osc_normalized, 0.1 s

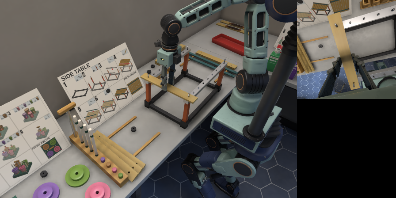R 324 219 214, -2 0 -100, 5 -100 0, 40. Base. Camera -172 908 880, 49 -55 -67, -75 -67 0

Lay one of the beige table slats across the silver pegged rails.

[0.000, 0.000, 0.000, 0.000, 0.000, 0.000, 0.21, 0.000, 0.000, 0.000]
